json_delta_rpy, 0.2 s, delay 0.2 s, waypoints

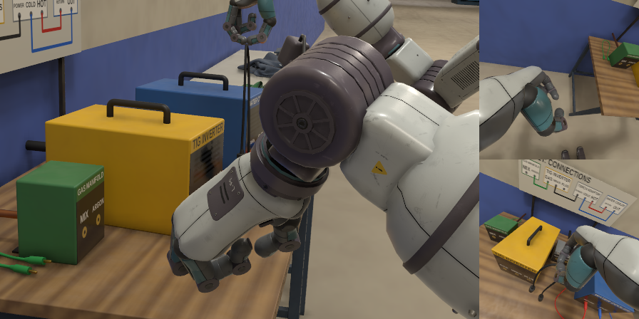R 533 -645 1210, 6 19 -98, 96 -27 1, 0, tips 24 48 134, 28 66 136, 8 56 78. L 542 319 1089, -28 -61 -74, -91 -7 40, 13, tips 24 -35 133, 26 -82 135, 9 -55 93. Base. Camera 567 975 1382, -2 -96 -27, -100 1 5

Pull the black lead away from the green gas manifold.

{"right": {"position": {"x": 0.2, "y": 1.2, "z": 0.5}, "rotation": {"roll": 0.0, "pitch": -0.1, "yaw": 1.1}, "thumb": {"thumb_x": 3.6, "thumb_y": 21.9, "thumb_z": -14.1}, "index": {"index_x": 5.0, "index_y": -19.8, "index_z": -14.1}, "middle": {"middle_x": 0.0, "middle_y": -0.3, "middle_z": 0.2}}, "left": {"position": {"x": -0.3, "y": 0.1, "z": -0.1}, "rotation": {"roll": 0.2, "pitch": 0.1, "yaw": 0.4}, "grip": 0.12, "thumb": {"thumb_x": -0.9, "thumb_y": 0.5, "thumb_z": 0.1}, "index": {"index_x": -0.4, "index_y": -0.8, "index_z": 0.1}, "middle": {"middle_x": 0.0, "middle_y": 0.0, "middle_z": 0.1}}, "base": {"forward": -0.1, "left": 0.1, "turn_left": 0.0}}
